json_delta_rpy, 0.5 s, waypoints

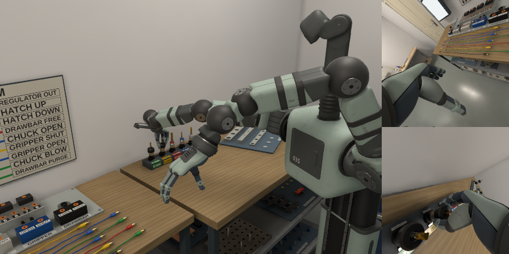R 407 -690 948, -1 1 -100, -73 -69 0, 28, tips 13 18 104, 20 58 105, 5 60 105, -8 36 47. L 571 72 1155, 0 0 -100, -100 0 0, 81, tips 13 10 103, 18 -89 104, 3 -89 105, -11 -90 102. Base. Camera 799 722 1579, -34 -87 -35, -93 37 -3

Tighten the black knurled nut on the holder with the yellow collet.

{"right": {"position": {"x": -0.2, "y": 0.3, "z": 1.0}, "rotation": {"roll": 0.0, "pitch": 0.1, "yaw": -0.2}, "grip": 0.48, "thumb": {"thumb_x": 0.4, "thumb_y": -5.6, "thumb_z": 0.1}, "index": {"index_x": 0.0, "index_y": 6.8, "index_z": 0.1}, "middle": {"middle_x": 0.2, "middle_y": 6.2, "middle_z": 0.0}, "ring": {"ring_x": -0.1, "ring_y": -0.7, "ring_z": 2.8}}, "left": {"position": {"x": -0.2, "y": 0.4, "z": 0.1}, "rotation": {"roll": -0.1, "pitch": -0.1, "yaw": 0.0}}, "base": {"forward": -0.1, "left": 0.2, "turn_left": 0.0}}
